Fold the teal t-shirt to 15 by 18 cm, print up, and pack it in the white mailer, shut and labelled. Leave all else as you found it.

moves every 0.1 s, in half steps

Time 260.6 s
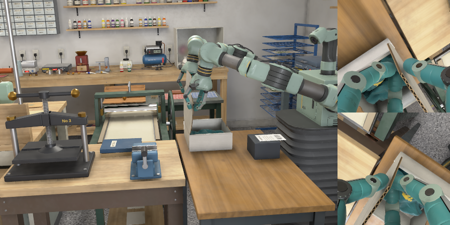C516 R516601708478596483597523506001t500485645i505500647m495500647e589562752 L522601629477596514403478491007t500521646i507498648m493498648e597564588

Rt500521487i468484471 Lt500496501
R502496499500500500500t500521487m532484471 Lt500495500
Ri468484471 Lt500494500
Lt500494500
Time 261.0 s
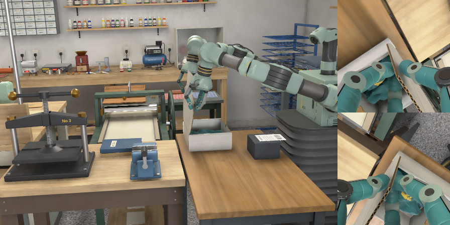C516 R516601708479596483597523506000t500486645i505500647m495500647e589562751 L522601629477596514403478491004t500516647i507497648m493498648e597564588

Lt500496498i493503496m508503496
Lt500488493i481510487m520510487
Lt500480487i471516476m529516476
R504498499500502500500 L504498499500498500500t500477485i468517472m532517471
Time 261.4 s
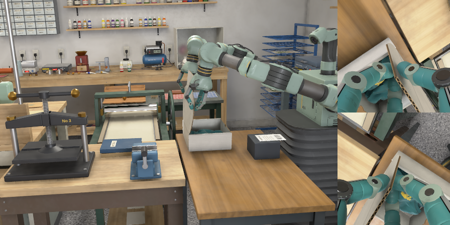C516 R516601708479596483597523506000t500486645i505500647m495500647e589562751 L522601629477596514403478491000t500513646i505498647m495499647e597564588

R506498498498508499500 L506498498500492500500
R510498497498514499500 L508498500500484500500
R512498498498516499500 L511498501501480502500
R514498498498518499500 L513498502502480501500
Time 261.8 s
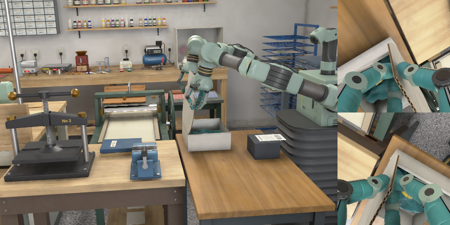C516 R517602708479596484598521500000t500486644i505500647m495500647e589562752 L523602629476596513404478484000t500512645i505499646m495499647e597563587

R516498497498522499500 L515498502502478499500
R515498495498524499500 L515498502504476499500
R517500495498526499500 L516498504504474499500
R517500495497526497500m531484472 L516498506504472499500
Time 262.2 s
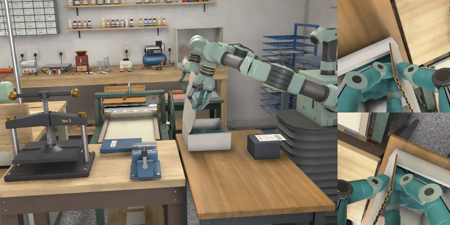C516 R519602708478596485597520486000t500486644i505499647m496500647e590562753 L525602629475596511407479471000t500512645i505499646m495498647e597563585

R517500495497528497500 L517500507504472499500
R517498493497528497500 L517498507503472497500
R519498492496526499500 L517498509504474499500
R518498490496526499500 L516498510504474499500
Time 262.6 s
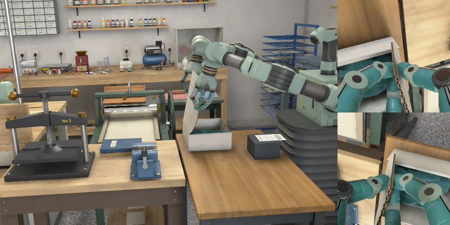C516 R521602707477597487594518470000t500486644i506499647m496500646e591562755 L527602630474596509413481455000t500512645i506500647m496498647e598563584

R518498490496526499500 L516498512504474499500
R517498488495526497500 L517498514504474499500i468515472
R517498487495526497500 L515498514506474498500
R516498485495526497500e492510494 L515498516506474498500
